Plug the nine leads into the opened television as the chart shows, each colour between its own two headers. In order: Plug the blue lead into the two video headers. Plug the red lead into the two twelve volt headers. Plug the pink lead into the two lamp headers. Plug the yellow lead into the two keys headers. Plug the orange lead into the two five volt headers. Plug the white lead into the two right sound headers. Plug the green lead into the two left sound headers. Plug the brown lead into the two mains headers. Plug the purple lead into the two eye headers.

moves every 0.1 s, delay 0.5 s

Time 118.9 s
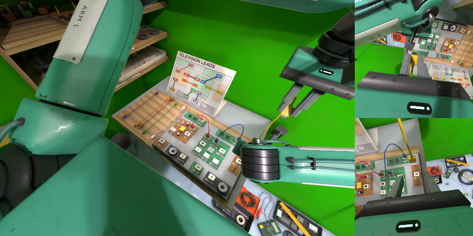C550 R569619311540576551579500439046e634558263 L565562307500600500421500562017e481504345 E532550

hold
hold
R499499499500500500460
hold
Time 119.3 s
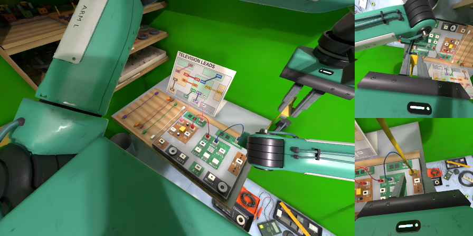C550 R574620317540577551579500439041e637556259 L565562307500600500421500562017e481504345 E532550

hold
hold
hold
hold
R499505499 L496506503
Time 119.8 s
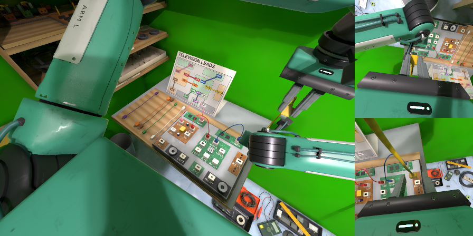C550 R575619318539576551579500439041e637556258 L565562307500600500421500562017e481504345 E532550

R499512499 L494515507501500499500
R498519501 L490526513502500498500
R498524502 L486535518503500498500e486513513
R497529501500501500500 L483541521503500497500e484516514
R497532500 L482544522503500497500e483519516
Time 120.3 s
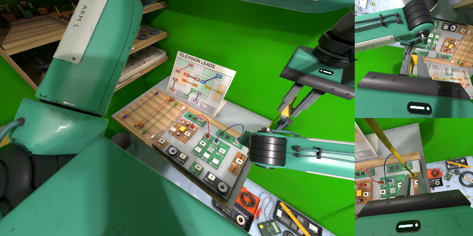C550 R575619318539576551579500439017e637556258 L565562307500600500421500562017e481504345 E532550

R497531500500500500500 L483544522504500497500
R498530499 L485543521504500497500
R499530499 L487542519503500498500
R500531500 L488540518503499498500e490519510
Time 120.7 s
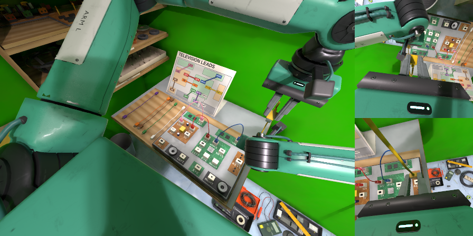C550 R575627319539576551579500439017e637561259 L562573312502600503421500562017e477508350 E532550

R500530499 L489538517503499497500e491517508
R499526498 L491534514503500498500
R499517498 L493525510503500499500
R500509499 L495515505502500499500
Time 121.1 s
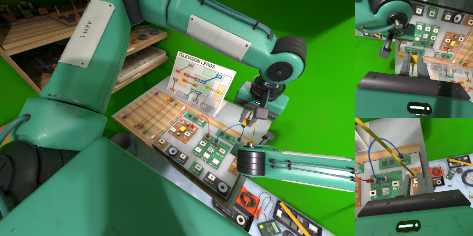C550 R574640319540577551578500438017e635570261 L556591321506600507421500562017e470517356 E532550

R501505499 L497507502
R500504499 L498504501
L499502500
R499500499
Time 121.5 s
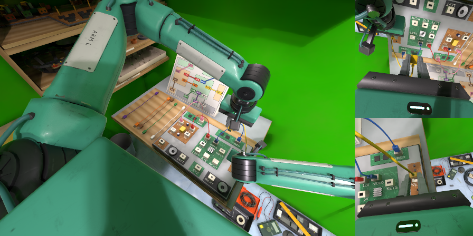C550 R574654319540577551579500438017e633578261 L551609329510599512421500561017e466524360 E532550

hold
hold
R500499499
hold
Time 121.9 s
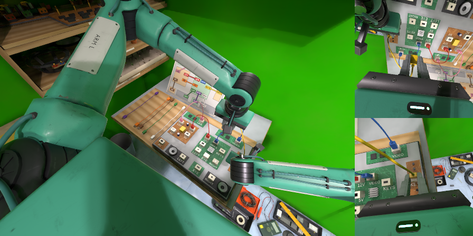C550 R575658319540577551579500438017e633580261 L549614331510599513421500561017e465527361 E532550

R501500499
R501502499
R500504499
R500505499
R500505499
R500505499
R499505499
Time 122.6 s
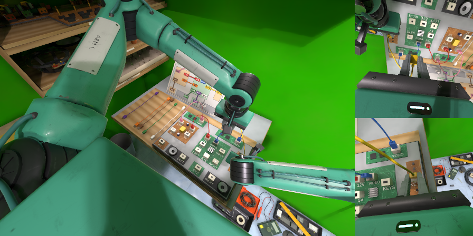C550 R575658319540577551579500438017e633580260 L549615332510599513421500561017e465527361 E532550

R499507499
R500508499
R500508499
R500508499
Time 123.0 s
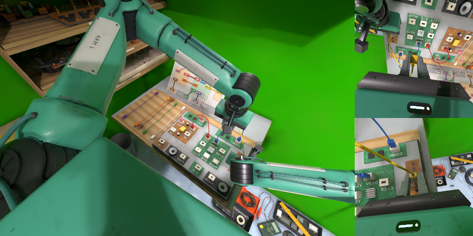C550 R575660319540577551579500438017e632581260 L549615332510599513421500561017e465527361 E532550

R500500500500500500500
R500500499499500501500
hold
hold
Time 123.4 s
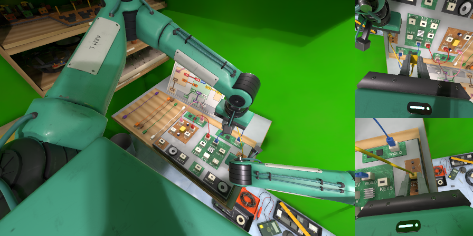C550 R575662319540576551579500438017e632583261 L549615332510599513421500561017e465527361 E532550

hold
hold
hold
R500501499499500500500
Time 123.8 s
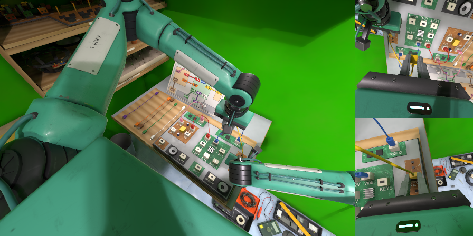C550 R575662319540576551579500438017e632583260 L549615332510599513421500561017e465527361 E532550

hold
R499502499
hold
hold
R500499499500500500500
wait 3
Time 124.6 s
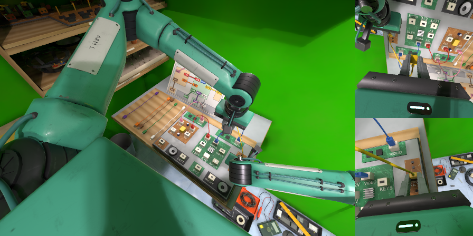C550 R575662319540576551579500438017e632583260 L549615332510599513421500561017e465527361 E532550

R500499499500500500515
R500499499500500500513
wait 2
R498497498
R495491494
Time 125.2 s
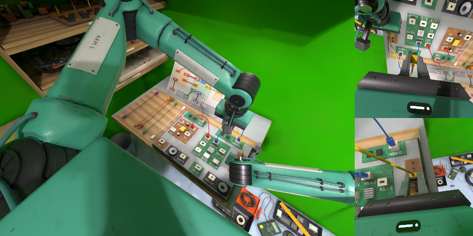C550 R575662319540576551579500438017e632583260 L549615332510599513421500561017e465527361 E532550

R493484491
R494477492
R498470494500500500505 L500503499502500499500
R504460495 L503512500505500496500
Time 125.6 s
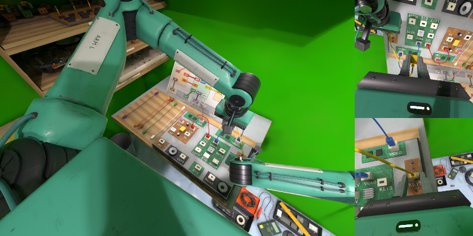C550 R575662319540576551579500438030e632583260 L549615332510599513421500561017e465527361 E532550

R513454494499500500504 L507523500510500493500
R523455492 L510534501514500489500
R533459489500500500508 L512541501517500487500
R538462487 L512543501517500486500e527534501
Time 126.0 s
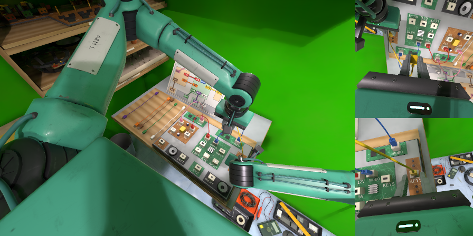C550 R573656316540576551579500438030e633580260 L549615331510599513421500561017e465527361 E532550

R539465487500500500506 L510541500514500488500e526537499
R536467488 L507537499511500491500e521538499
R529472490 L504533499508500493500e515535499
R520481494 L501532499505501496500e510531499
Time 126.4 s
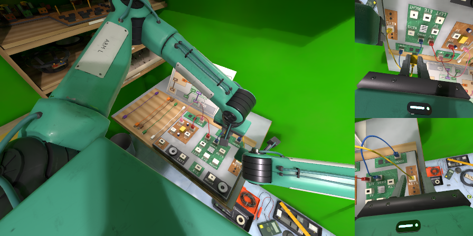C550 R578638314539577550579500438039e639568254 L552624332520594526421499561017e470532361 E532550

R511489497 L499530500503500497500e506530500
R505494499 L499523501502500498500e497532501
R500498499500500500506 L499516501e492528502
L498508501e494516501
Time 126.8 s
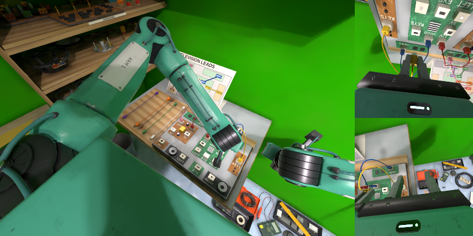C550 R594623309539577551579500439053e649556235 L556642333534582545421500561017e480547361 E532550

R498499499500500500496 L498503500
hold
hold
hold
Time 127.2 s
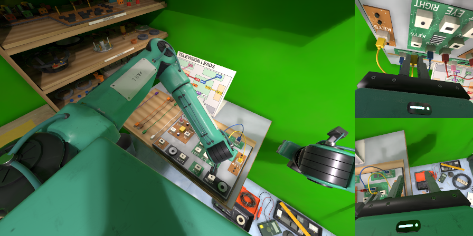C550 R601617307539577551579500439053e652552227 L557655333538578549421500561017e483560361 E532550

hold
hold
hold
hold
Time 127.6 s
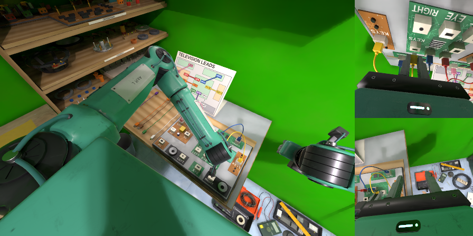C550 R601617307539577550579500439055e652552226 L557657333538578549421500562017e481564361 E532550

L499501499
L499504499
L499505499
L498505499
L498505498
L498505498
L498505498
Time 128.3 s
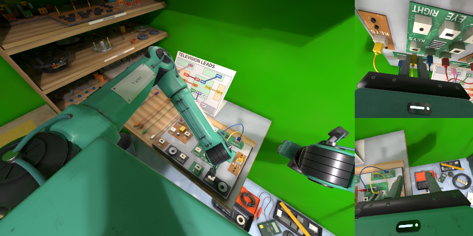C550 R601617307539577550579500439055e652552227 L557658333538578549421500561017e481564361 E532550

L498506498500500500500
L498507498
L498509498
L498509497
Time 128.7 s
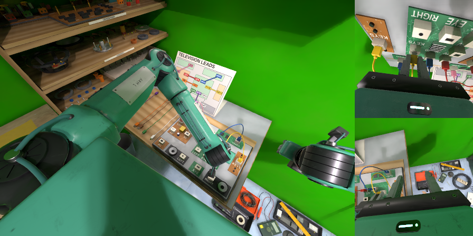C550 R601617307539577550579500439055e652552227 L557660333539578550421500561017e482566361 E532550

L499499500500500500500
L499499499499500501500
hold
hold
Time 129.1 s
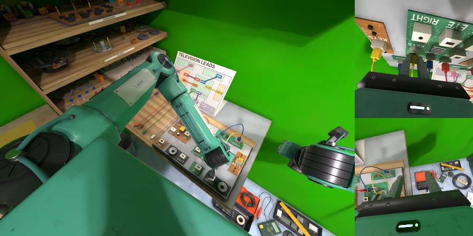C550 R601617307539577550579500439055e652552227 L557662333539577551421500561017e482568361 E532550

hold
hold
L499500499499500500500
hold
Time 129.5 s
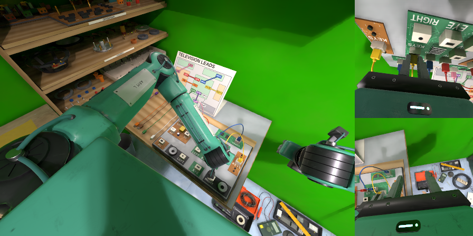C550 R601617307539577550579500439055e652552226 L557662333539577551421500561017e481569361 E532550

hold
L499500499500501500515
L499500499500501500513
L499500500
hold
L498498500
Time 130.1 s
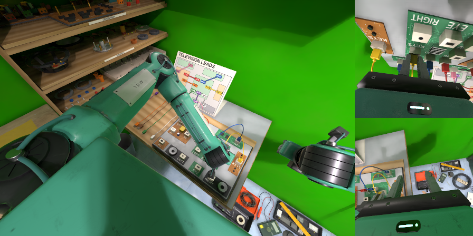C550 R601617307539577550579500439055e652552226 L557662333539577550421500561017e481569361 E532550

L495491496
L490484494499499501500
L479487498495500503500e484484506
L466493507492500506503e469480510
L454499517489500509500e445489513
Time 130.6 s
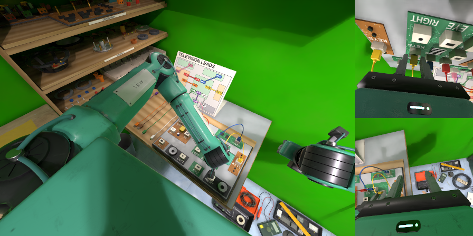C550 R601617307539577550579500439055e652552226 L557662333539577550421500562030e481569361 E532550

L446502524486500511500e432491511
L442503527484500512496e424492507
L442503527484500512495e428491501
L441504526484500513500e434497495
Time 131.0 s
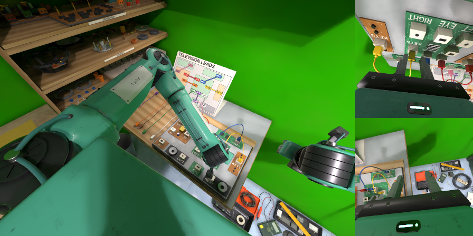C550 R601617307539577550579500439055e652552227 L552658332537580548421500562030e477565363 E532550

Re500500501 L441504525484500513500e440497492
L441505525484500513500e445501489
L441504526485500513500e454500488
L442502526485500513503e465498489
